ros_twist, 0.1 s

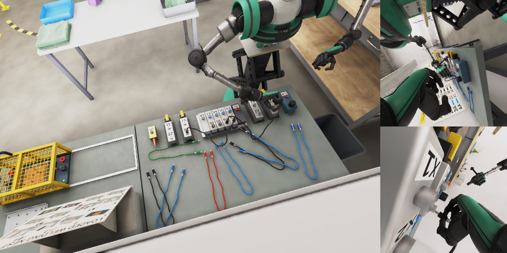R 454 -111 93, 84 44 -30, -49 87 -8, 0, tips 20 36 106, 19 56 107, 6 46 62, -10 43 55, -22 42 50. L 332 171 167, 80 -43 -42, 47 88 0, 12, tips 17 -28 106, 17 -66 108, 6 -44 74, -10 -40 66, -21 -39 59. Base. Camera 876 -654 992, -46 3 -89, 25 96 -9

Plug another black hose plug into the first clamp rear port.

right_twist: {linear: {x: -0.009, y: -0.003, z: -0.005}, angular: {x: 0.00, y: 0.00, z: 0.00}}
right_gripper: {position: 0.000}
right_thumb: {thumb_x: 0.000, thumb_y: 0.000, thumb_z: 0.000}
right_index: {index_x: 0.000, index_y: 0.000, index_z: 0.000}
right_middle: {middle_x: 0.000, middle_y: 0.000, middle_z: 0.000}
right_ring: {ring_x: 0.000, ring_y: 0.000, ring_z: 0.000}
right_little: {little_x: 0.000, little_y: 0.000, little_z: 0.000}
left_twist: {linear: {x: 0.000, y: 0.000, z: 0.000}, angular: {x: 0.00, y: 0.00, z: 0.00}}
left_gripper: {position: 0.012}
left_thumb: {thumb_x: 0.000, thumb_y: 0.000, thumb_z: 0.000}
left_index: {index_x: 0.000, index_y: 0.000, index_z: 0.000}
left_middle: {middle_x: 0.000, middle_y: 0.000, middle_z: 0.000}
left_ring: {ring_x: 0.000, ring_y: 0.000, ring_z: 0.000}
left_little: {little_x: 0.000, little_y: 0.000, little_z: 0.000}
cmd_vel: {linear: {x: 0.000, y: 0.000}, angular: {z: 0.00}}
